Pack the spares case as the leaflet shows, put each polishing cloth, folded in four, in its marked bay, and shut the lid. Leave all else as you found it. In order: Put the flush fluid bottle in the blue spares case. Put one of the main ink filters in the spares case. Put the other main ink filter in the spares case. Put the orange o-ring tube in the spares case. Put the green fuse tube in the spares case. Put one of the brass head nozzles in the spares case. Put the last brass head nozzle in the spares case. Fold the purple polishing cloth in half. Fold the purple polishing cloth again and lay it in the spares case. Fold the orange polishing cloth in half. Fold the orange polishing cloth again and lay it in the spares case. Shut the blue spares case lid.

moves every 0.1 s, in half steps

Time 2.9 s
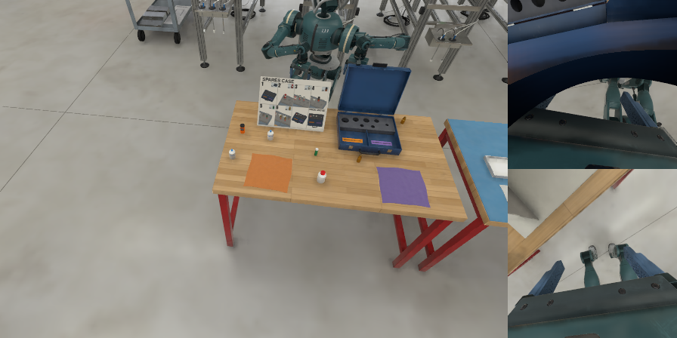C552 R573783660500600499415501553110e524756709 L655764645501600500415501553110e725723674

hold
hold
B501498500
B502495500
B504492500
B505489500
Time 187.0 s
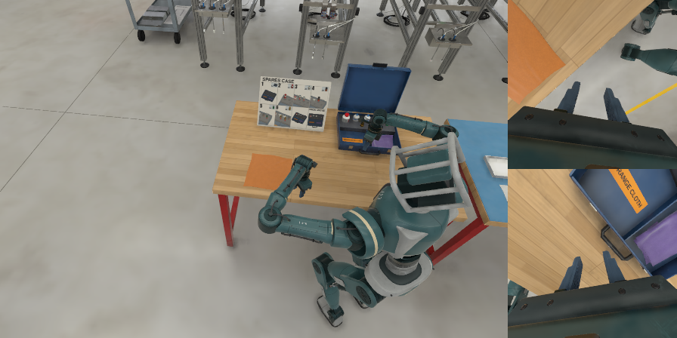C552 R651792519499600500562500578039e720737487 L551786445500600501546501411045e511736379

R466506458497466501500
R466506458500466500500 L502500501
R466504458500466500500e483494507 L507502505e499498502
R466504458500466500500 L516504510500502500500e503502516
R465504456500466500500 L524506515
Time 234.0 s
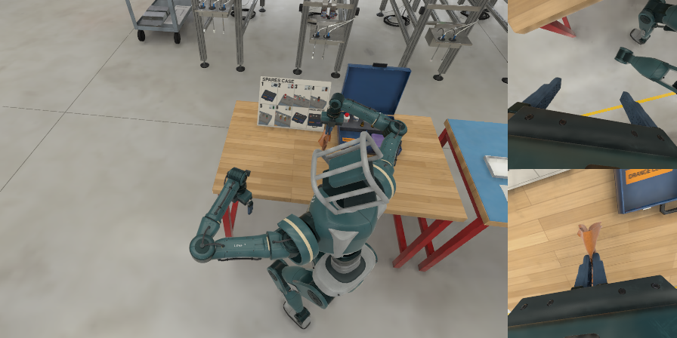C552 R597777530499600501599501484004e661734492 L481776421499600500577501436109e453733349

R511500506500506500500 B491494516
R513498507501506498500 B490493517
R513498507501506498500 B489492518
R513500507500508500500 B488492519
R515500505500508500500 B488492520
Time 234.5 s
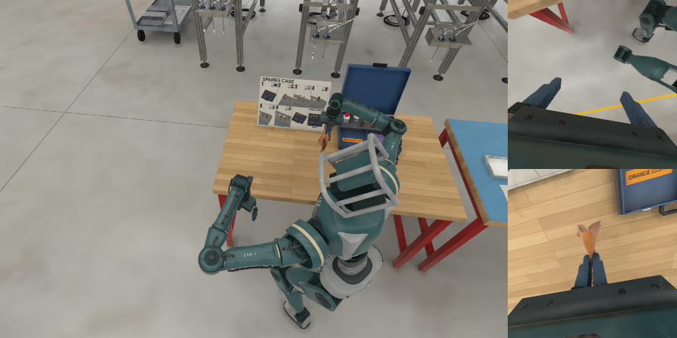C552 R597776531500600501599501484004e661734494 L485776412499600500581501441109e462733339

R515500505500508500500 B487491521
R514500507500508500500 B487491521
R516500508500510500500 B487491522
R514500507500510500500 B486491523
R514500507500510500500 B486490523
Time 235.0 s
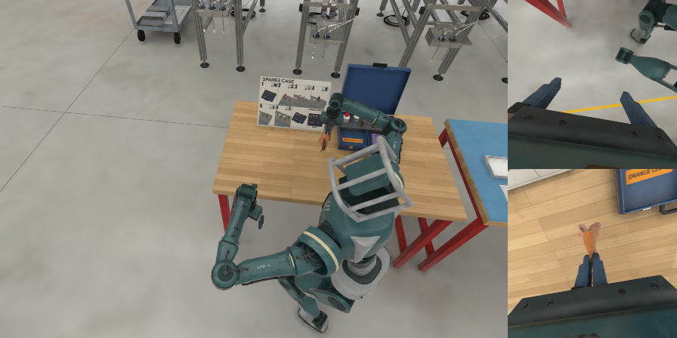C552 R596777530500600501599501484004e662734496 L491776401499600500585501448109e473733326

R516500508500508500500 B486490523
R516500508500508500500 B486490524
R516500508500510500500 B486490524
R517500506500510500500 B486490524
R516500508500510500500 B485490523
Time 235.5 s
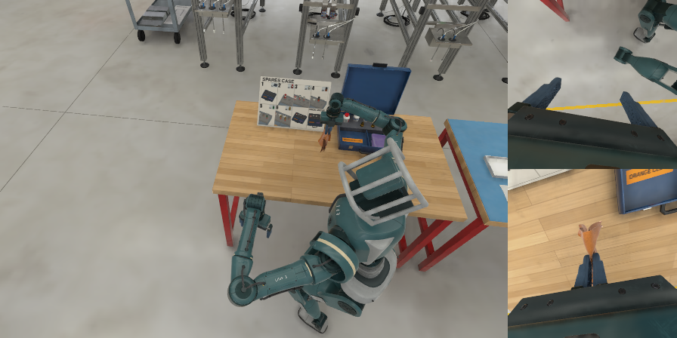C552 R596776531499600501599501484004e663735499 L498776390499600500589501455109e487733314

R516500508500508500500 B485490523
R517500506500508500500 B486491523
R516500508500510500500 B487491523
R514500507501510498500 B487491522
R514500507500508500500 B487491522
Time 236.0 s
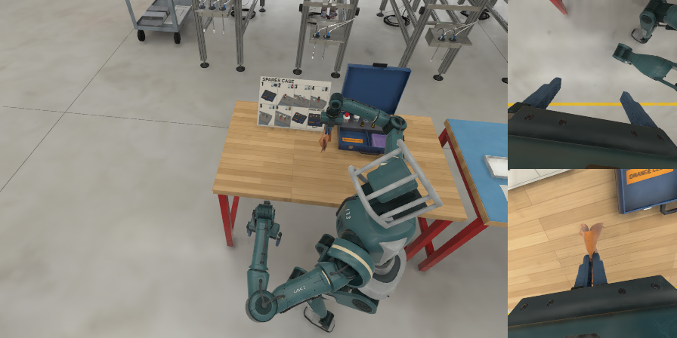C552 R596777530500600501599501484004e664736502 L507776380499600500593501463109e502733303

R514500507500508500500 B487491521
R513500507500508500500 B488492520
R513500505500508500500 B489492519
R511500504500506500500 B489493518
R511500506500506500500 B490493517
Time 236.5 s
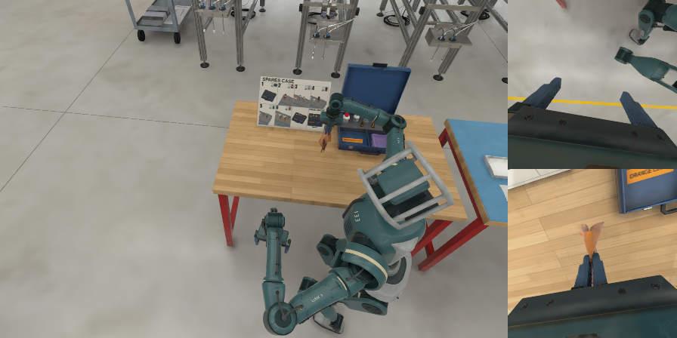C552 R596777530499600501599501484004e665736504 L514776372499600500595501470109e515733295

R511500506500506500500 B490493515
R509500505500506500500 B491494514
R509500505500506500500 B492495513
R508500503 B493495512
R508500503501504498500 B494496510
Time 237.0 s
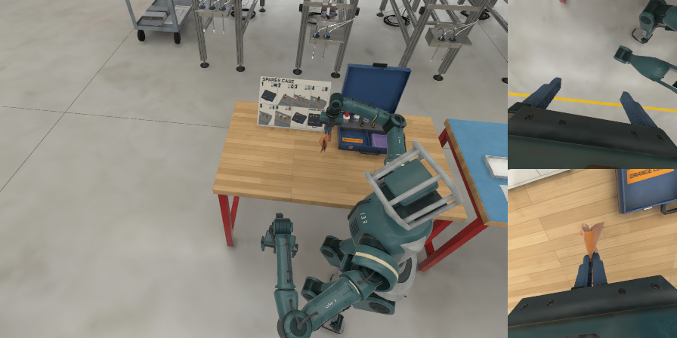C552 R596776530499600501599501484004e666736506 L520776366499600500597501475109e525733290

R508500503 B495496509
R504500501500504500500 B496497507
R503500503 B496498506
B497499504
B498499503
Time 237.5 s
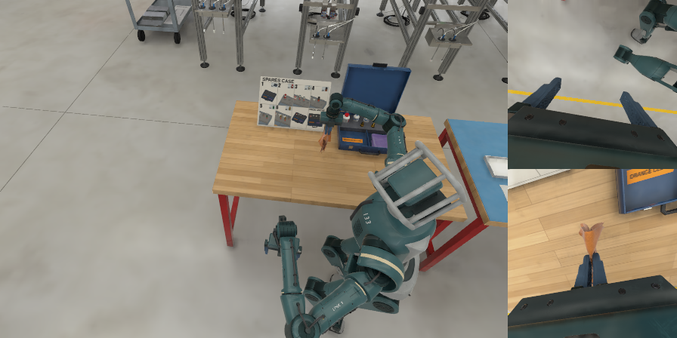C552 R596776530499600501599501485004e666737507 L523776364499600500597501477109e530733287

R504500501
R506500502500502500500
R503500499 B498499501
R498500499 B496497503
R496500501 B495496504
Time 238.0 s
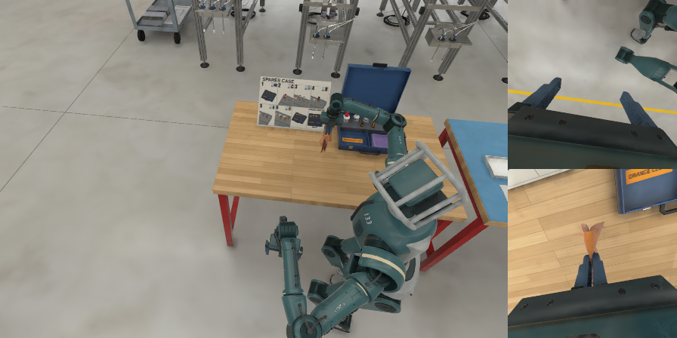C552 R597776530499600501599501484004e667737507 L524776363499600500598501478109e532733287

R495500502500502500500 B494496504
R493500502 B493495505
R492500499500502500500 B491494506
R491500501500504500500 B490494507
R491500501 B489493507
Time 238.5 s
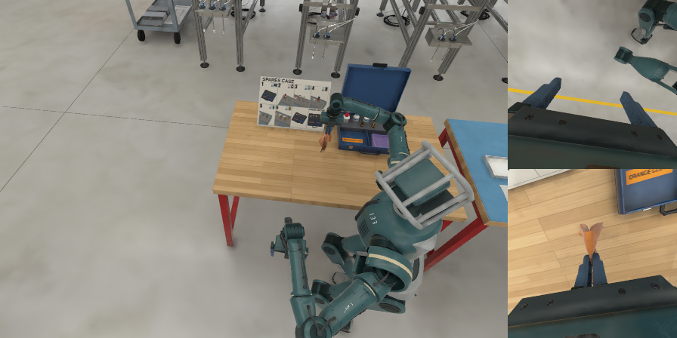C552 R597777531499600501599501484004e667736509 L529776362499600500598501480109e538733286

R489500500500504500500 B488493508
R489500502 B487492509
R489500502500504500500e491490501 B487492509
R489500502500504500500 B487491509
R489500502500504500500 B486491509
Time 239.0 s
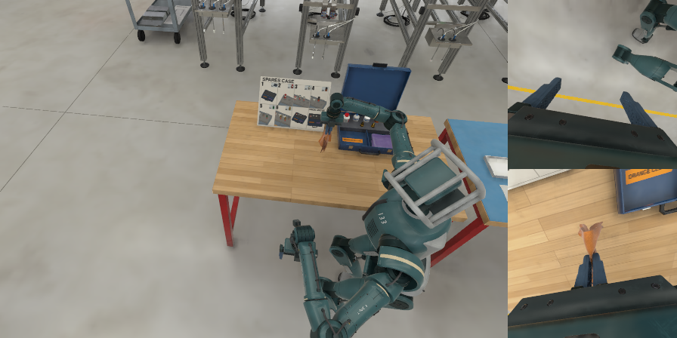C552 R597776530499600501599501484004e668735511 L538776359499600500599501483109e549733283

R489500502500504500500 B486491510
R489498502 B486491510
R487500502500504500500 B486491510
R487500502500504500500 B486491509
R489500502500504500500 B487491509
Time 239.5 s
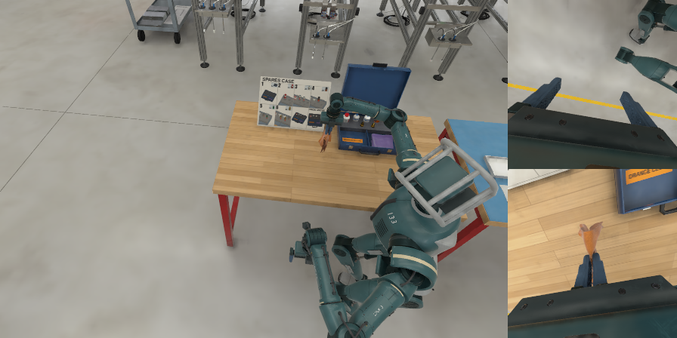C552 R597777530499600501599501484004e669734513 L547776357499600500599501487109e562733281

R490500503 B487492509
R491500501500502500500 B488493508
R489500500500504500500 B489493507
R491500501 B490493507
R493502502500502500500 B491494506
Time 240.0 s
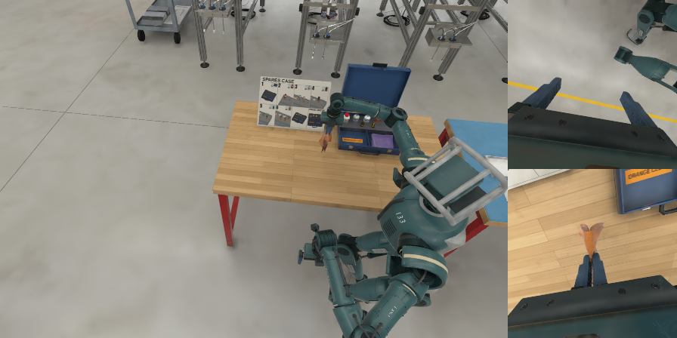C552 R597777531499600501599501484004e669734515 L555776355499600500599501490109e572733280

R494500500500502500500 B492495505
R494498500 B494496505
R496500501500502500500 B495497504
R496500501 B496498503
R497500501
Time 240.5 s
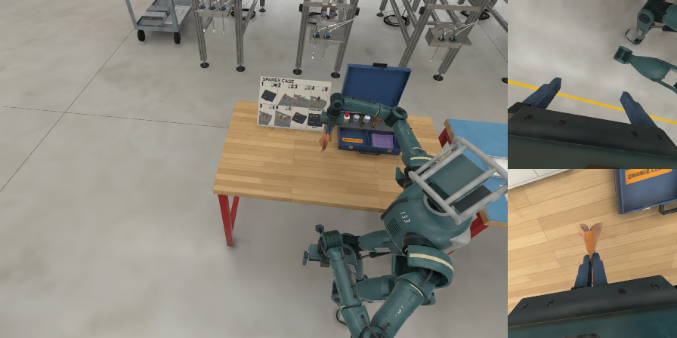C552 R597777530499600501599501484004e670734516 L559776354499600500600501491109e577733279

hold
hold
hold
hold
hold
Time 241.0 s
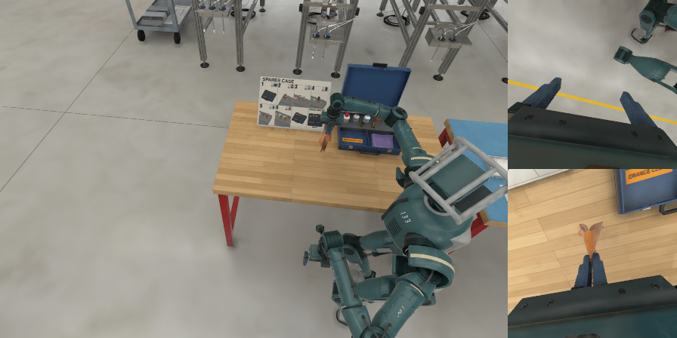C552 R597777530499600501599501484004e669734516 L560776354499600500600501491109e577733279

hold
hold
hold
hold
hold
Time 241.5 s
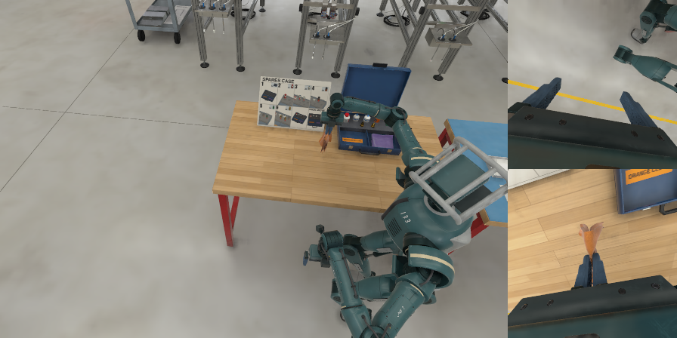C552 R597777530499600501599501484004e669734516 L560776354499600500600501491109e577733279

hold
hold
hold
hold
hold
R503500510
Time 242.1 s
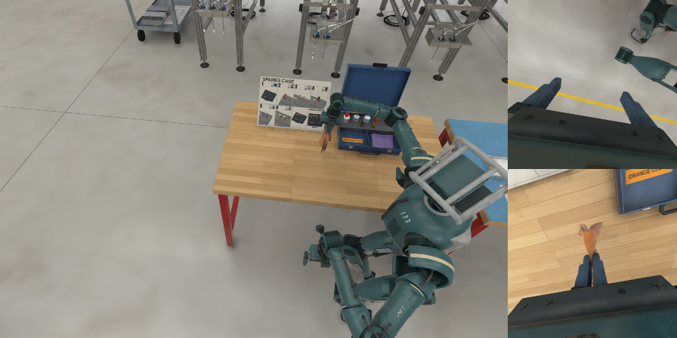C552 R597777530499600501599501484004e669734516 L560776354499600500600501491109e577733279

R508502520
R513504528
R518504534
R519504541
R522506546
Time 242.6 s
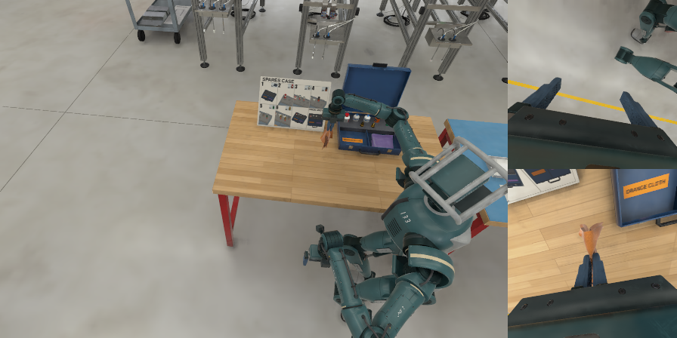C552 R601778539499600501599501484004e671735516 L560776354499600500600501491109e577733279

R523506549
R524506551
R524506551
R522506550
R525508549
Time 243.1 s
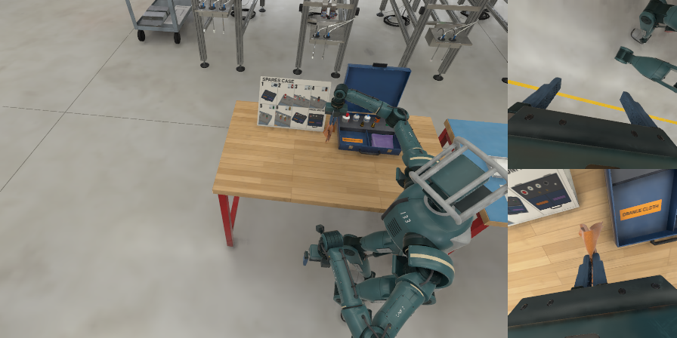C552 R607779553499600500599501484004e672735516 L560776354499600500600501491109e577733279

R527512544
R534518535
R538526524
R542532513
R545534505
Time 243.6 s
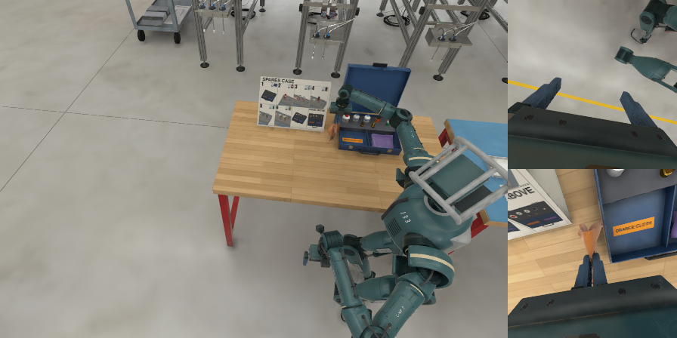C552 R616785560499600501599501484004e677737516 L560776354499600500600501491109e577733279

R545532499501500503500
R544528496501500504500
R544524495500500506500
R545524493500500506500
R543522492502500507500
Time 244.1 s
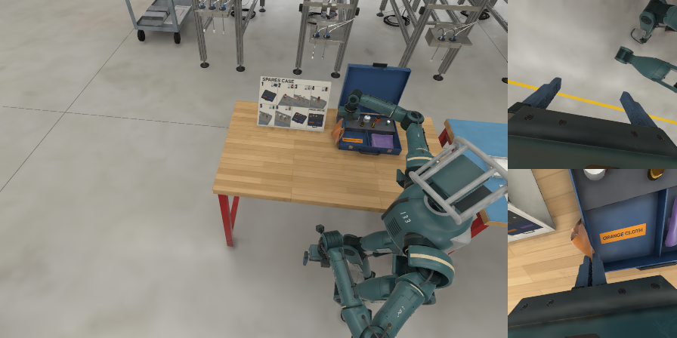C552 R629793559495600502599506484003e691739514 L560776354499600500600501491109e577733279

R539522493502500507497
R534520495500500506500
R529518497499500508500
R524514498499500508504
R522510497502500507500
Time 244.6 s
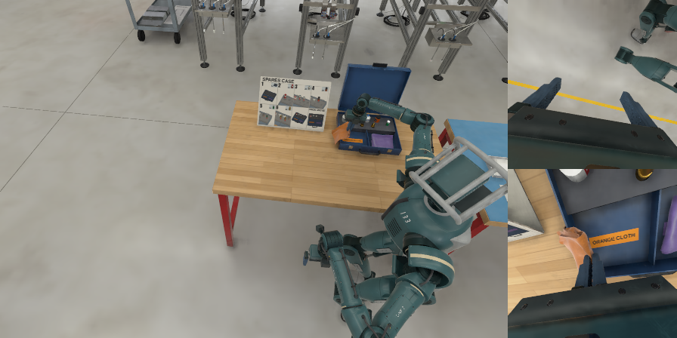C552 R636797558488599502598512484003e702739511 L560776354499600500600501491109e577733279

R518510496e523506489
R514508496501500503500e515508493 Le498504499
hold
R500500500
hold
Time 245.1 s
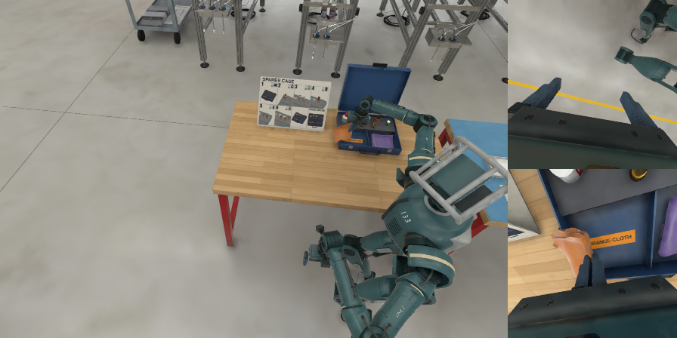C552 R639799557486599503598514484003e706740509 L560776354499600500600501491109e577733279

hold
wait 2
R506506500501500504500
R515514499500500506500
R522520497502500507500
R523520495501500509500
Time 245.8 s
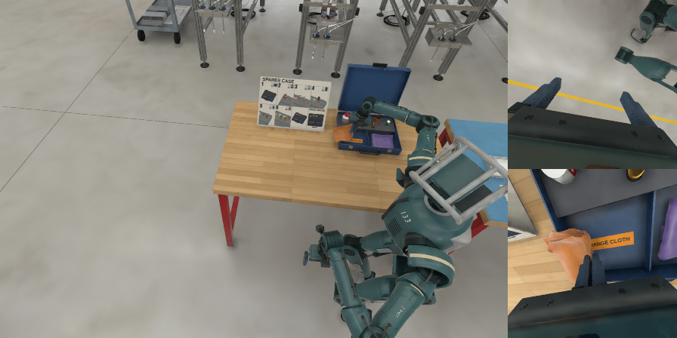C552 R642801557483598504597518484003e709741507 L560776354499600500600501491109e577733279

R523520495501500509500
R523520495501500509500
R525522496501500509500
R525522496501500509500
R524522498501500509500
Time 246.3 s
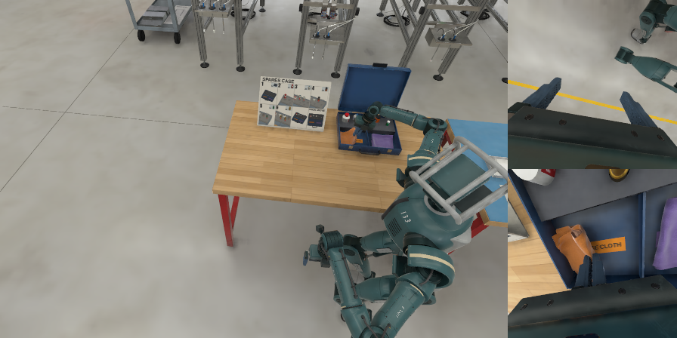C552 R648807556474597505595526485003e717742503 L560776354499600500600501491109e577733279

R522522497501500509500
R523520495501500509500
R525520496502500507500
R522516497502500507500
R518514496
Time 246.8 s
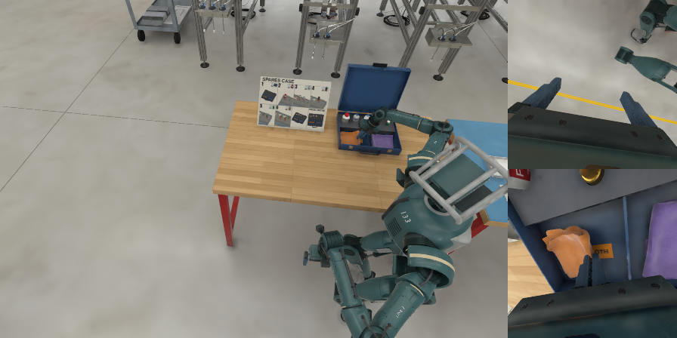C552 R654812555468594506593533485003e723743498 L560776354499600500600501491109e577733279

R515510499501500504500
R511508500
R506504500
R503502499
hold
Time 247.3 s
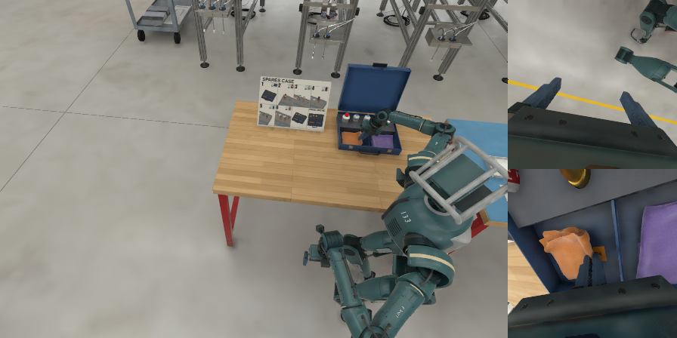C552 R656814555466594506593535485003e724743497 L560776354499600500600501491109e577733279

hold
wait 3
R502500501499500497515
R504500499499500491513
R507498498499500485500
R511498498497498480506
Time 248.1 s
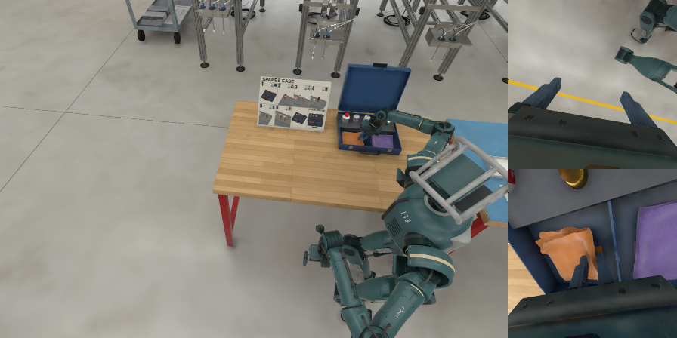C552 R658814555473596505595527485016e723742498 L560776354499600500600501491109e577733279

R514498496495500473500
R518496498496500471504
R513490498497500473500
R509482499497500478504
R502468501497500484500
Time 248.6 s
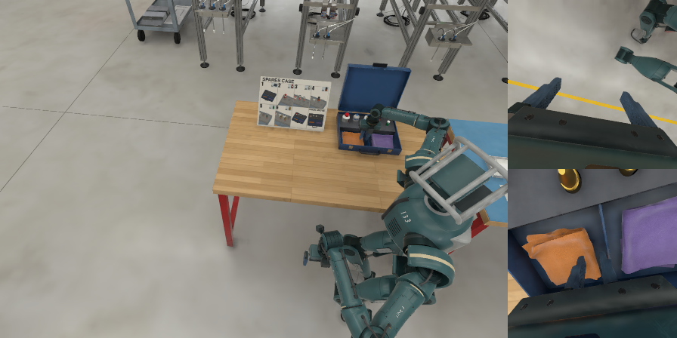C552 R661812554494600502599506484026e718739502 L560776354499600500600501491109e577733279

R497458501498500489505
R498460499
R500464500499500497509e503506499
R504456501500500500500
R506444502502500501516
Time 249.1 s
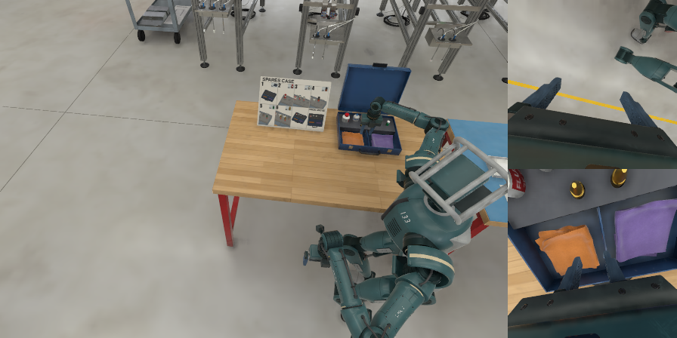C552 R662799554499600501599501484044e717739503 L560776354499600500600501491109e577734279

R510432508507500498500
R512428515513500498519
R512434515516500497500
R512442515514500496511
R511452512511500498500
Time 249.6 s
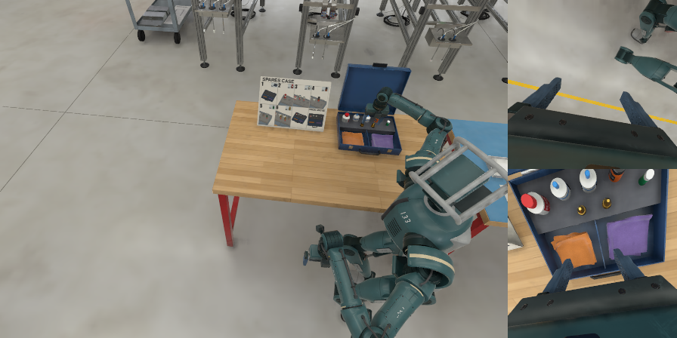C552 R665782558501599513599501484075e719738501 L560776354499600500600501491109e577734279

R509460512509500499504
R506470508509500499500e499506502
R504480506507500498500
R501490503
hold
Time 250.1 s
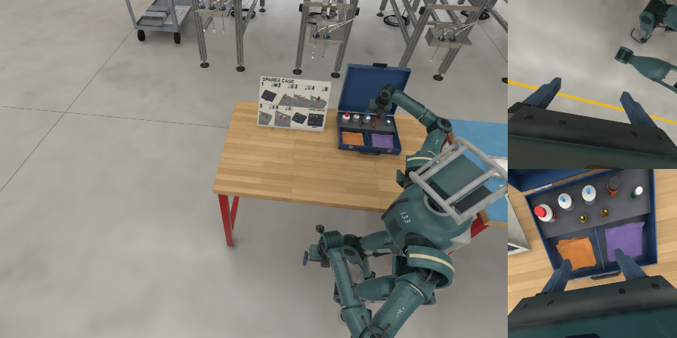C552 R666776560502598518599501484079e719739501 L560776354499600500600501491109e577734279

hold
R500500500
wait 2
R502486507504500499505
R505472517509500499500
R508458526513500498500
R509448533518500496503
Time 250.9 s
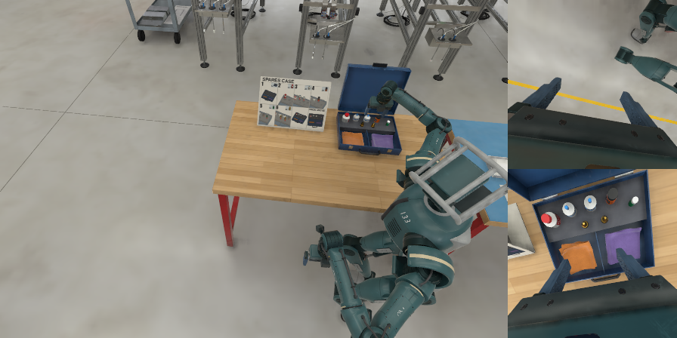C552 R667770563503597524599501484084e718738502 L560776354499600500600501491109e577734279

R509436539523500495500
R512430545527500497504
R513426547527500497500
R515424548527500495503
R513424547527500495500
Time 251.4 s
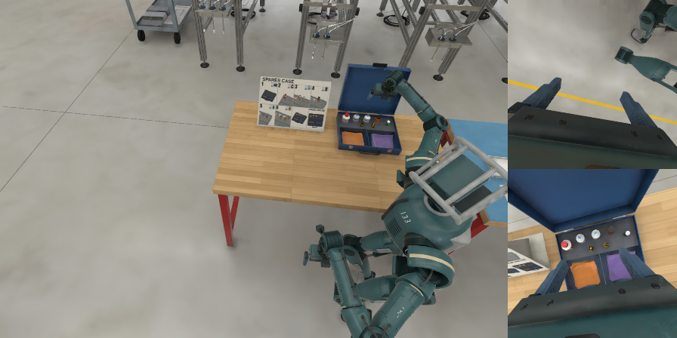C552 R670753574505590543599501485094e714737504 L560776354499600500600501491109e577734279

R513426547527500495504
R515428552529500496500
R516432557529500496500
R515442565529500496500
R512452572529500496503
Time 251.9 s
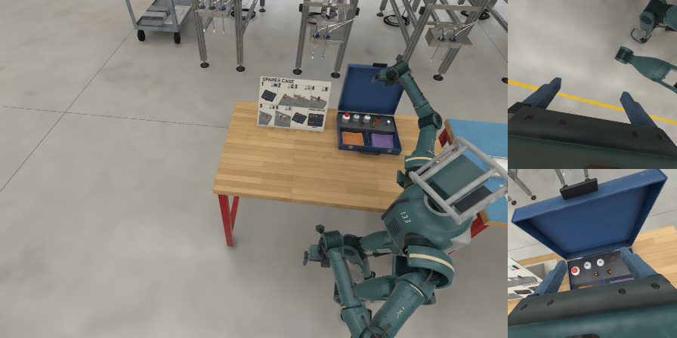C552 R674732590509575566599501485098e708736508 L560776354499600500600501491109e577734279

R513466577527500495500
R512476579525500496500
R512484574522500497500
R511488565520500498500
R508490554516500497500
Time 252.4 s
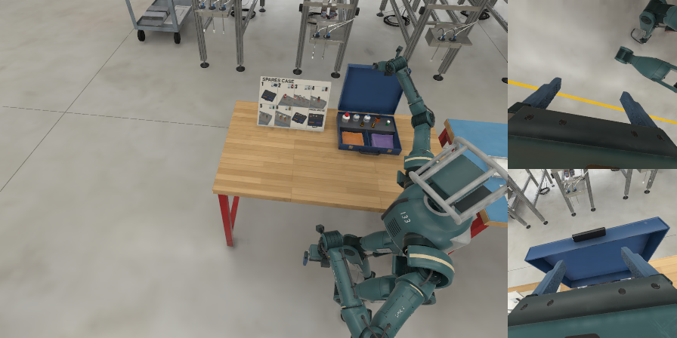C552 R677726610511559580599501485101e701736511 L560776354499600500600501491109e577734279

R505492544514500496500
R505494534511500498500
R505496523
R502498511504500499500
R500500506
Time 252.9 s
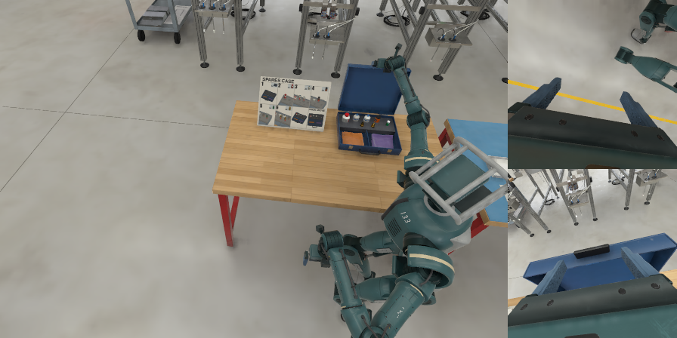C552 R679724618512553584599501485101e697736512 L560776354499600500600501491109e577734279

hold
hold
hold
R500504506
R502508513500500500503
R503514520
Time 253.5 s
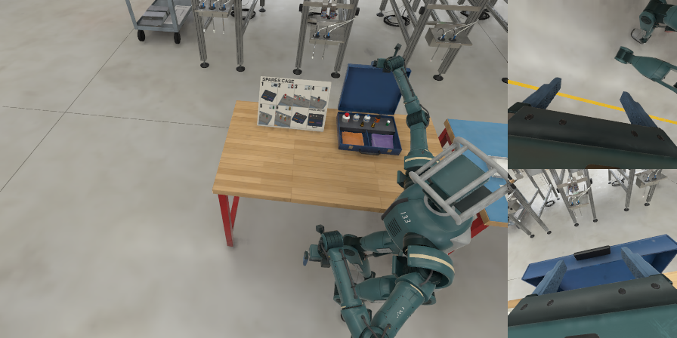C552 R679725620512552584599501485104e696736513 L560776354499600500600501491109e577734279

R504516525500500500493
R502514524
R502514524500500500494
R503512520
R502510518
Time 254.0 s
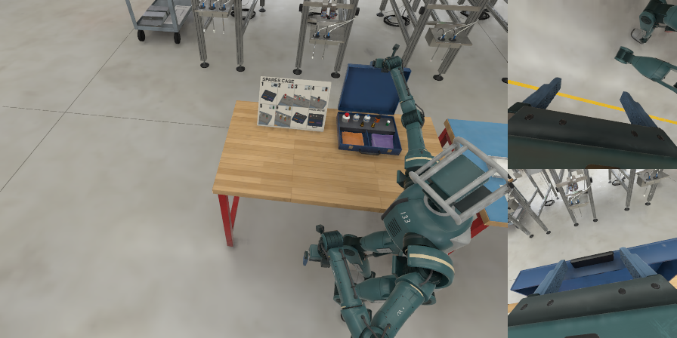C552 R680728625512552584599501485097e690736514 L560776354499600500600501491109e577734279

R502508513
R503506510
R500504506
hold
R500500500
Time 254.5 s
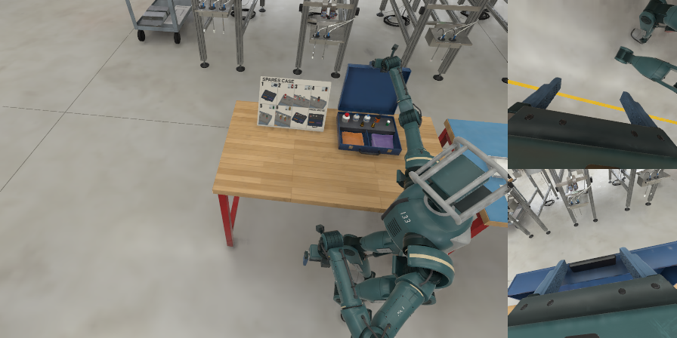C552 R680730628512552584599501485097e687736515 L560776354499600500600501491109e577734279

hold
hold
hold
R500500500500500500497
hold
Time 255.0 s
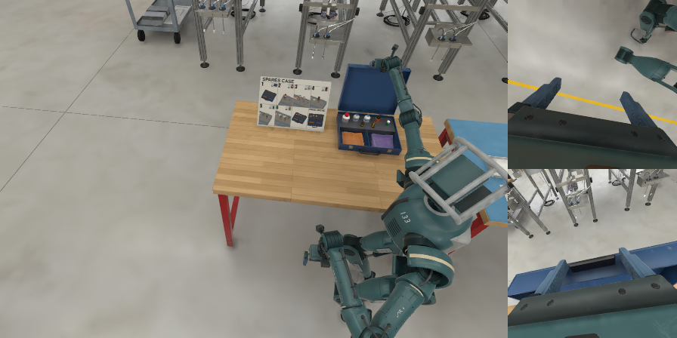C552 R680730628512552584599501485094e688736515 L560776354499600500600501491109e577734279

R500500500500500500497
hold
R500500500500500500497
hold
R500500500500500500497
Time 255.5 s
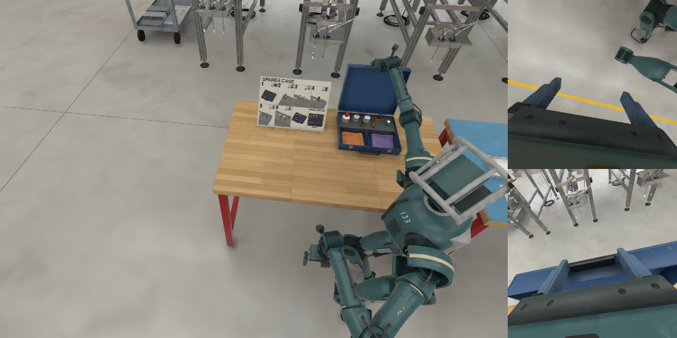C552 R680730628512552584599501485085e688736515 L560776354499600500600501491109e577734279

hold
R500500500500500500497
hold
R500500500500500500497
hold
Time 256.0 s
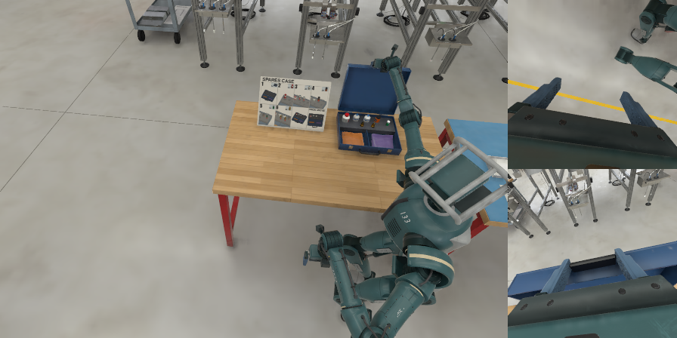C552 R680730628512552584599501485080e687736515 L560776354499600500600501491109e577734279

R502500501500500500497
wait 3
R499500496
R500498489499502502500
R498496480497502501500
R497494473496500501500
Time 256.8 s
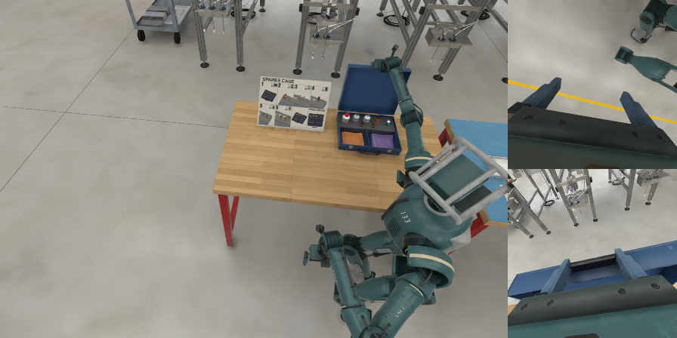C552 R679730626512553584599501485080e690736514 L560776354499600500600501491109e577734279

R496494464496500501500
R494492457495502502500
R494494451493502502500
R493494449493502502500
R492496446493502502500
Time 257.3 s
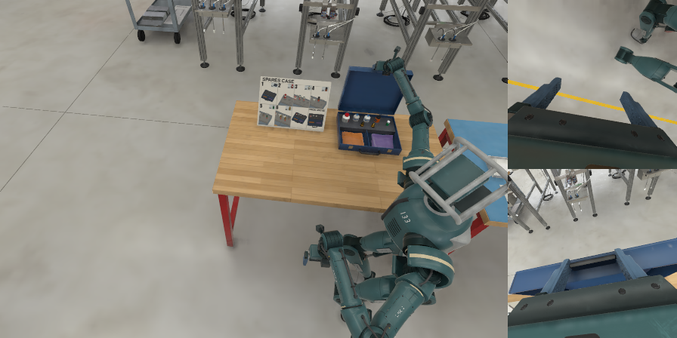C552 R678728615511557582599501486080e701736511 L560776354499600500600501491109e577734279

R492498446493502502500e529502489
R492500446491502501500e522504491 Le503492499
R492502446491502501500e523502489
R492504446493502502500e526500488
R492506446493502502500
